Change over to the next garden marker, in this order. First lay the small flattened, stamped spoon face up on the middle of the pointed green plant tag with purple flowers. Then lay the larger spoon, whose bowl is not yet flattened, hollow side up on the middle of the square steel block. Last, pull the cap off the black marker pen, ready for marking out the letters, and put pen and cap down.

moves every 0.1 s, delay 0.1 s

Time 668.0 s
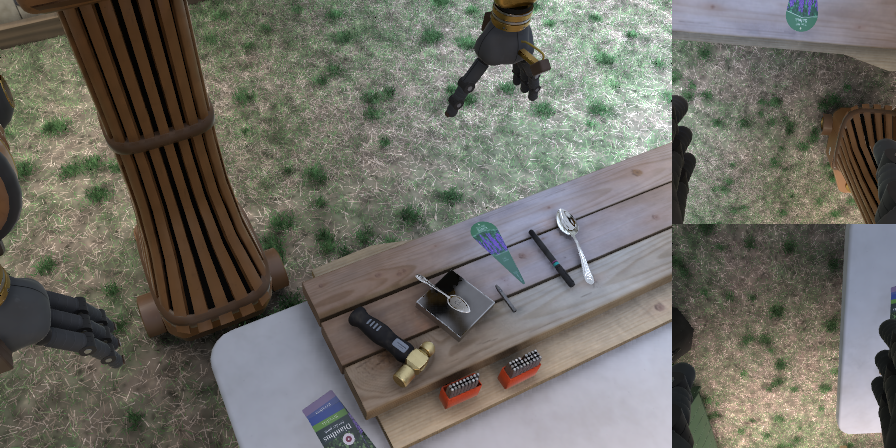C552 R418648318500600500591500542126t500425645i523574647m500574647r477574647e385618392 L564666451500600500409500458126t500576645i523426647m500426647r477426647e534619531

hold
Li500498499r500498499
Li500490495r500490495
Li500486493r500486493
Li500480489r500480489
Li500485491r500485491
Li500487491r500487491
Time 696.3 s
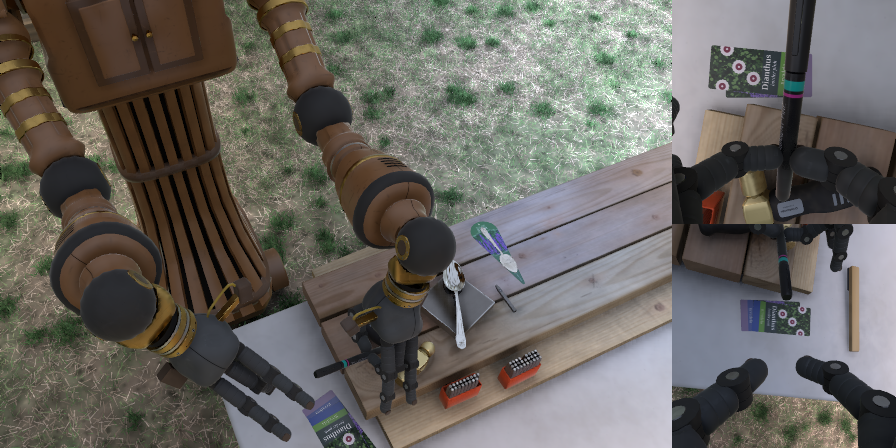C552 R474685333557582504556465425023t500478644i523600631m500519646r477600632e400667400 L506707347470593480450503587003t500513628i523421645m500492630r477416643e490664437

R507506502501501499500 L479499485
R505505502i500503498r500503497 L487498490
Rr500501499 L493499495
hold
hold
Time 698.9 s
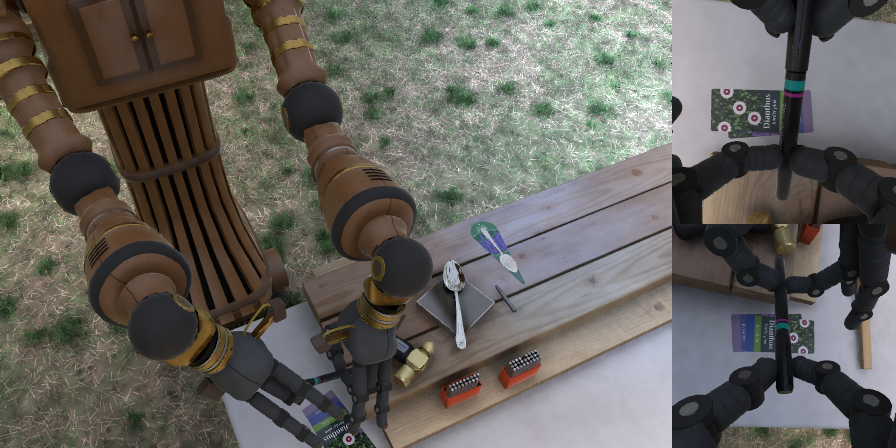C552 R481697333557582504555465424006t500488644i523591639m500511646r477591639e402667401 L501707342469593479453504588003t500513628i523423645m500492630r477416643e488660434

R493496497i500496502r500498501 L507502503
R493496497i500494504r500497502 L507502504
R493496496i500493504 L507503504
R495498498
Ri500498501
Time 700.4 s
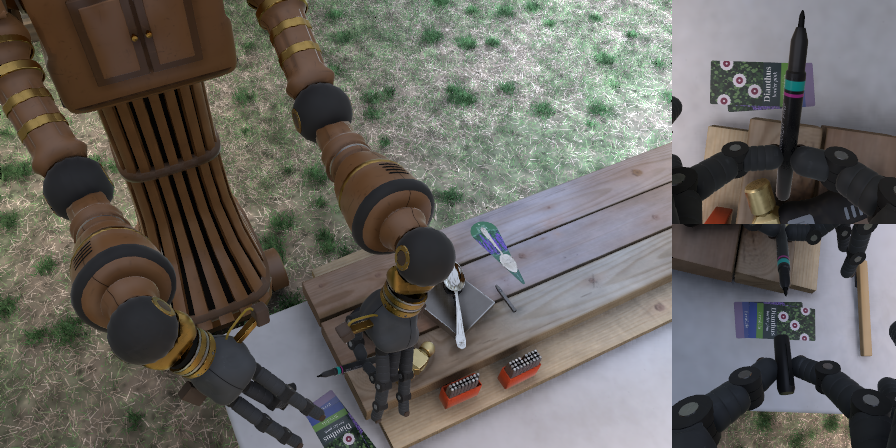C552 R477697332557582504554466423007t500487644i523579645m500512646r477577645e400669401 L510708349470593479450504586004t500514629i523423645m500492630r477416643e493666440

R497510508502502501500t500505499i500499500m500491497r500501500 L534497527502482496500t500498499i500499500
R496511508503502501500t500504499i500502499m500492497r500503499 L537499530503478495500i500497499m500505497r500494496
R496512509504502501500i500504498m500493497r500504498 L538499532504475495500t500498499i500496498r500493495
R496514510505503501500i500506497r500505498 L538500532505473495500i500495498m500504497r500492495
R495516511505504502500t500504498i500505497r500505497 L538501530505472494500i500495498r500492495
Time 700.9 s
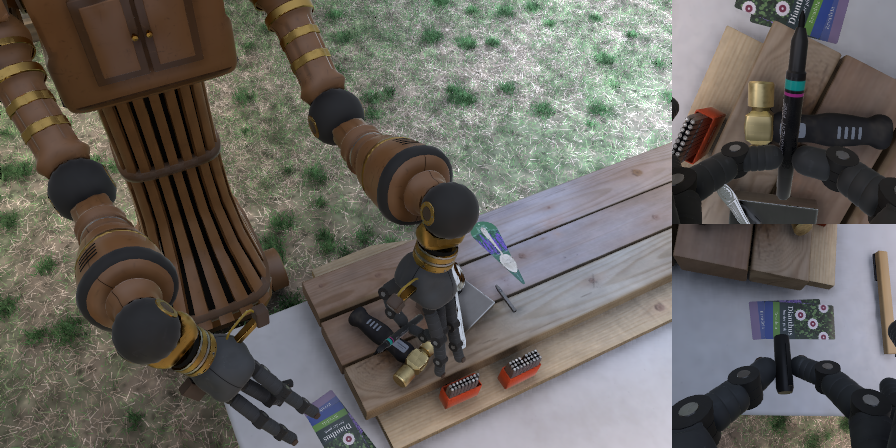C552 R475703337555583507552472419008t500486645i523580644m500512647r477580644e399674404 L530707365488596475421506561005t500515629i523420644m500492630r477415642e500678453

R494518513506504502500i500505497m500494498r500505497 L537502530506471495500i500495498r500493495
R494518513507504501500i500504498r500504498 L537502530507471496500i500496498m500504498r500495496
R495520513507504501500i500504498r500504498 L537501529507471496500
R495521512507504501500t500503499 L538502529508471497500i500498498r500496497
R496522511507504501500i500502499r500502499 L539502530508472498500i500498499
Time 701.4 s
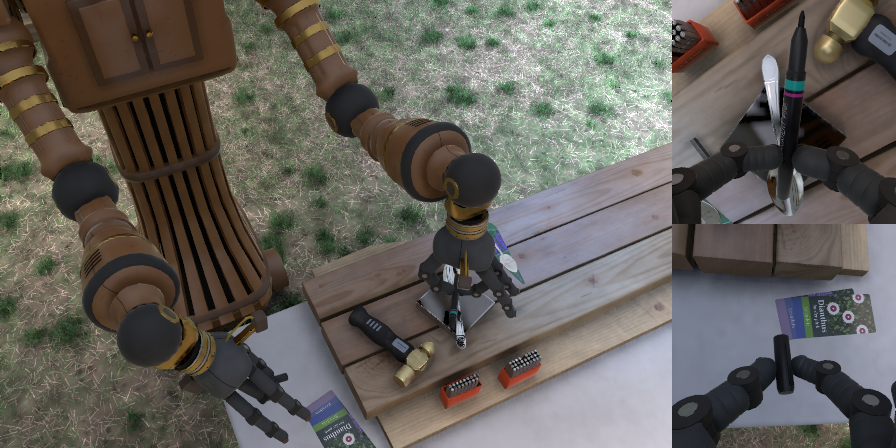C552 R472713344554583513546484413008t500486644i523587640m500512647r477587641e397680409 L551708382507599486401509510005t500515629i523413641m500491630r477410640e507679460

R497523510506504501500 L540501531507474499500i500498499m500503498
R499523509504503501500 L540502531506476499500
R500521507 L540501531506479499500
R501519505 L540502531504486500500
R501518504500500500500 L540502531502492500500
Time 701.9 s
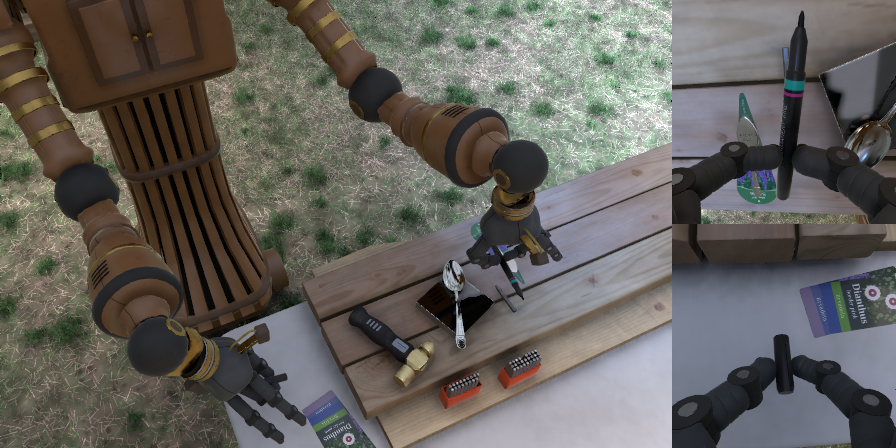C552 R471726348553583517542491410008t500486645i523589640m500512647r477589640e395684412 L573709399511599503406511467006t500515629i523411640m500491630r477408638e519673465

R501516503 L540504532
R501515502 L538509530
R501513501 L531519525
R501511501 L523527518
R501509501 L513530511
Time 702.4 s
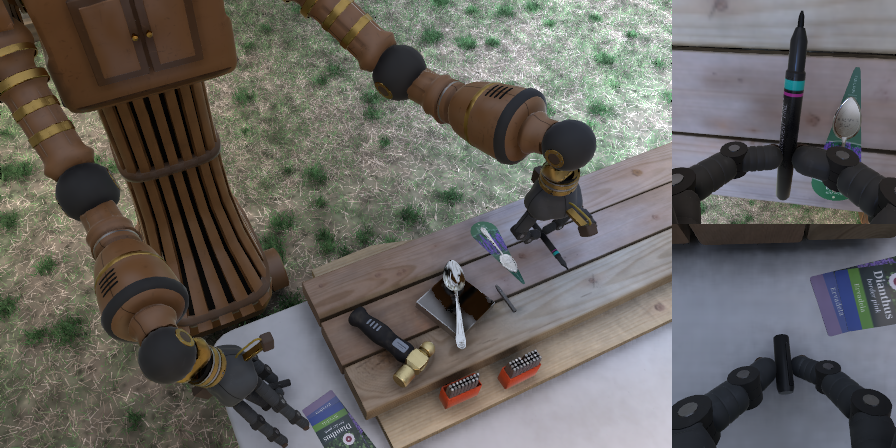C552 R472734349553583517542491410008t500486645i523589640m500512647r477589640e395684412 L593716415510599504408511463006t500515629i523411640m500491630r477408638e527669473

R501507501 L506526505
R501504501 L501519501
R501502500t500502499i500501500m500495498r500501500 L500512500t500498499m500502499
R500501500t500501500i500501500m500498500r500501500 L499506500t500499500m500501500r500499499
Rt500499500i500499500m500501500r500499500 Lt500501500m500499500r500499500
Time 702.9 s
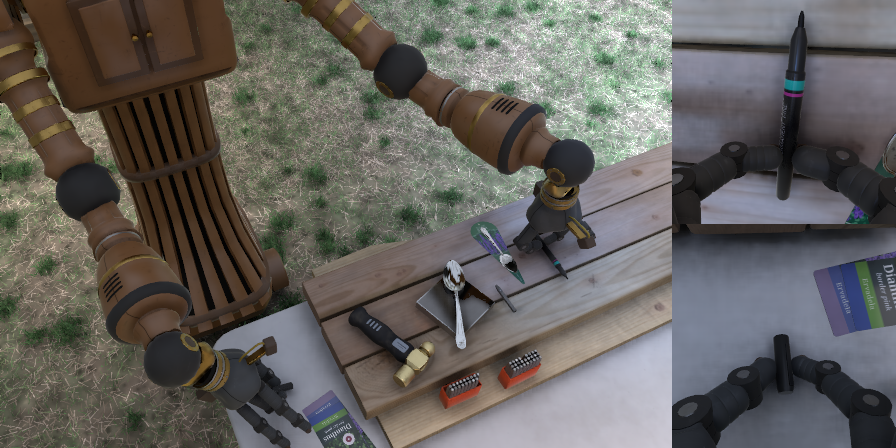C552 R472737350553583517542491410009t500486645i523590639m500512647r477590639e395684412 L595727417511599504408511463006t500515629i523411640m500491630r477408638e526670473

Rt500498500m500502500r500499500 Lt500503500m500498500
Rt500496500i500499500m500503500r500499500 Lt500504500m500497500r500499499
Rt500495500m500504500 Lt500505500m500496499
Ri500508495m500505500r500507495 Lt500505500i500493495m500494500r500494496
Ri500510493r500510493 Lt500505500i500490493r500492494
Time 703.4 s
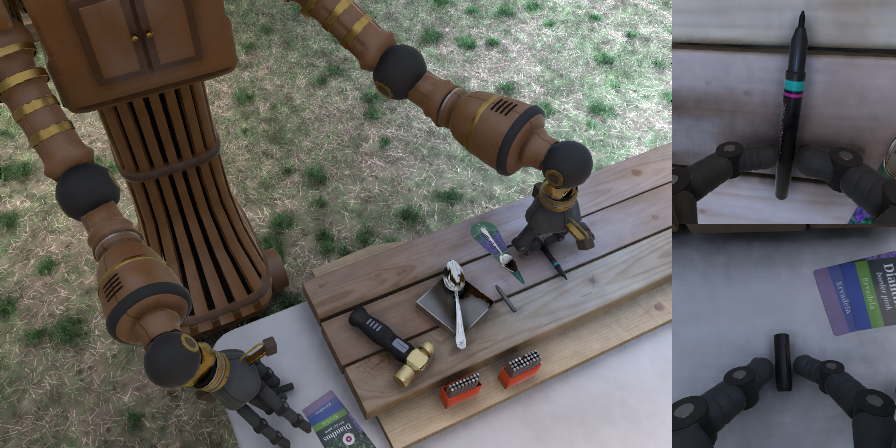C552 R472737350553583517542491410016t500482645i523588640m500516647r477588640e395684412 L595727417511599504408512463013t500518629i523411640m500487630r477409638e526670473

Ri500511492r500511492 Li500489492r500491493
Ri500508494r500508494 Li500492494r500494495
Ri500505496r500505496 Lt500502501i500495496r500496496
Ri500503497r500503497
Ri500501499r500502498 Lt500501501r500498498
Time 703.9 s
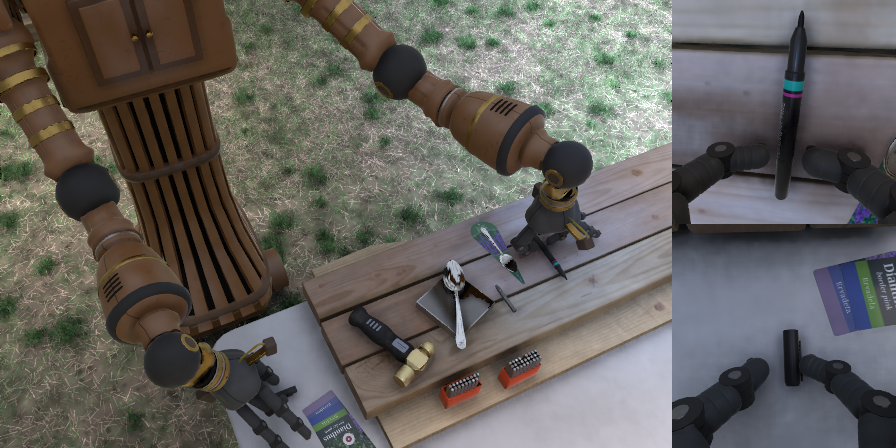C552 R472737350553583517542491410021t500480645i523602630m500519647r477601631e395684412 L595727417511599504408512463020t500521628i523399630m500483630r477399631e526670473

Ri500503497 Li500499499
Ri500503498 Lt500500501r500497498
Ri500504497 Lr500496496
Ri500502498 Lr500497497
R500498500t500497500m500502499 L501498501t500502501m500498500r500498498
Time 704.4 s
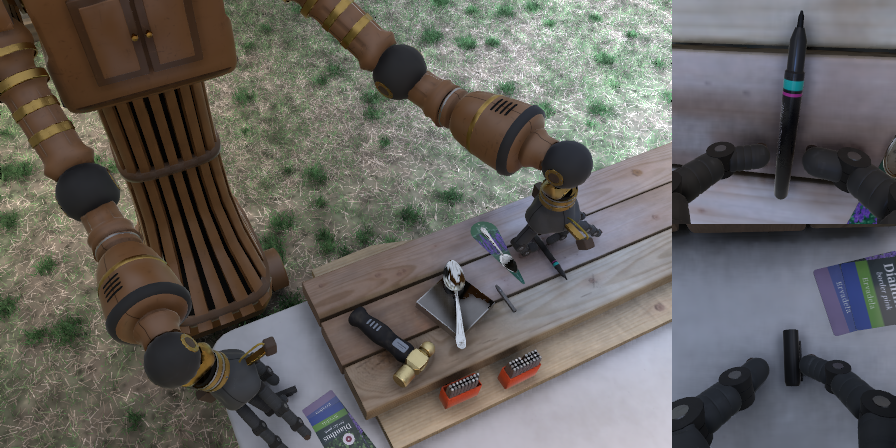C552 R472737350553583517542491410021t500480645i523603629m500519647r477602629e395684412 L595727417511599504408511463020t500521629i523398629m500483630r477398630e526670473

R500495500 L501494501
R500489501t500492500i500502498m500507500 L500486500t500509500m500491500
R499483501t500485500m500515500 L499478500t500514503m500483504
R497476499t500483500m500517500 L500470500t500515506m500481508
R495470499 L500463500t500511506
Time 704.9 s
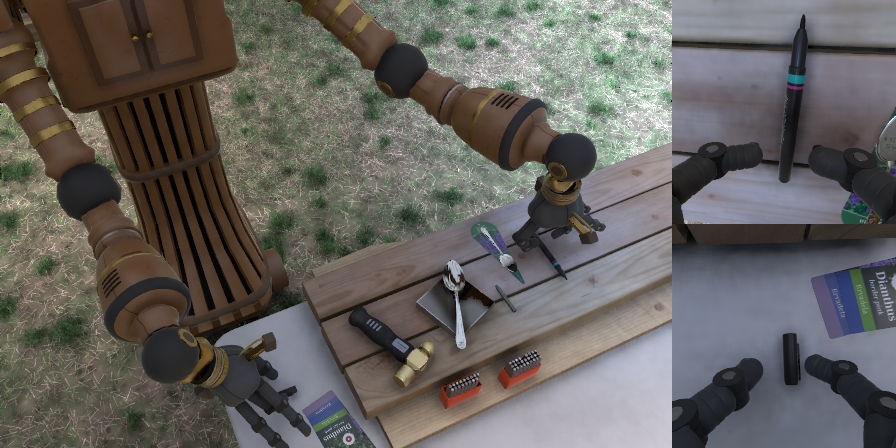C552 R472732350553583517542491410040t500471645i523601631m500528647r477602629e395684413 L595720417511599504408512463040t500530631i523398629m500472633r477397629e528669474

R493465498 L500460500
R491463497 L500461500
R489463496 L500466501
R489467497501500500500 L500473500
R492473498 L499483500
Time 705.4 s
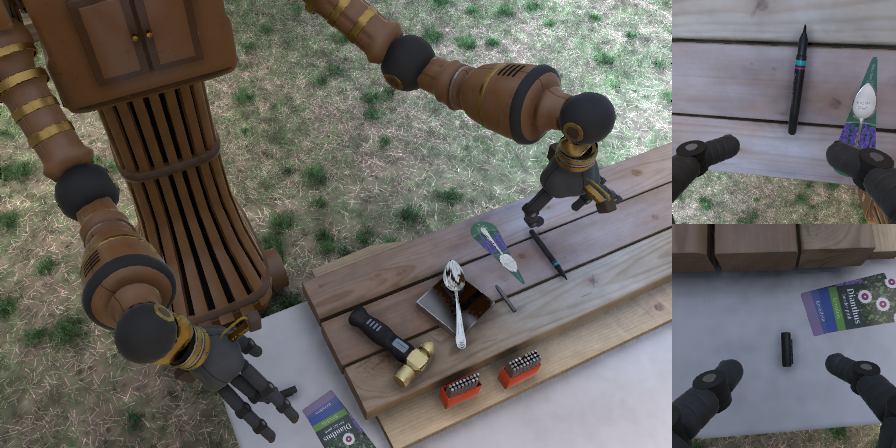C552 R467713348554583516541491409060t500461645i523601631m500538646r477602629e394683411 L595700417511599504408512463059t500539637i523397629m500462638r477397629e530664473

R494479498 Lt500501500
R496486499
R498494500
hold
hold
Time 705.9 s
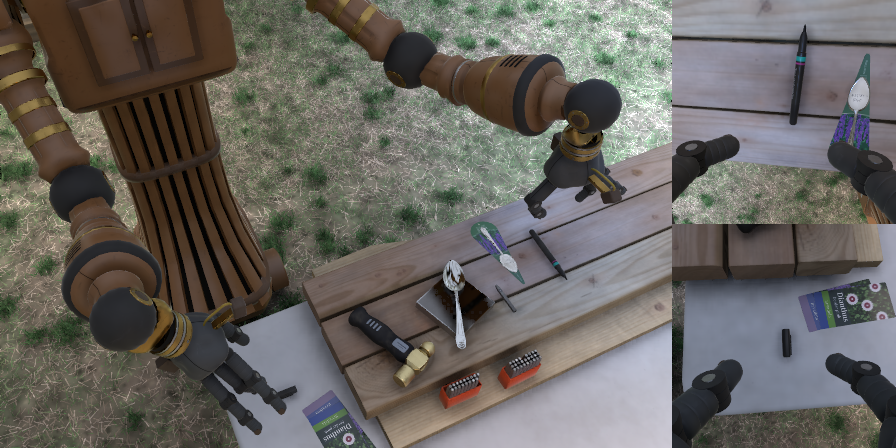C552 R465705347554583517541492409060t500460645i523601631m500538646r477602629e394682409 L595698417511599504408512463060t500539637i523397629m500462638r477397629e531663473

hold
hold
hold
hold
hold
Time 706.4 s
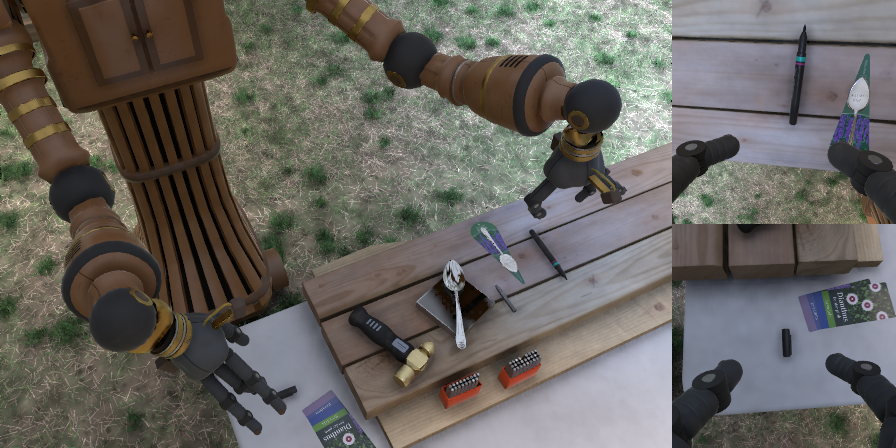C552 R465705347554583517542492409060t500460645i523601631m500538646r477602629e394682409 L595698417511599504408512463060t500539637i523397629m500462638r477397629e531663473

hold
hold
hold
hold
hold
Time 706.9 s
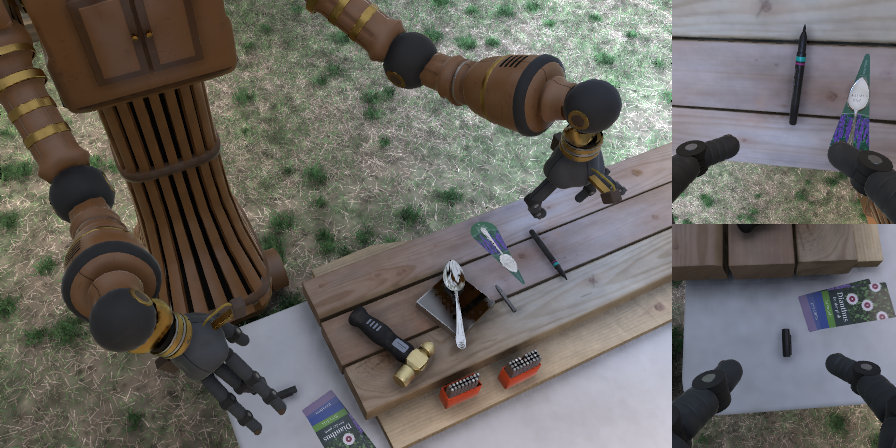C552 R465705347554583517542492409060t500460645i523601631m500538646r477602629e394682409 L595698417511599504408512463060t500539637i523397629m500462638r477397629e531663473

done
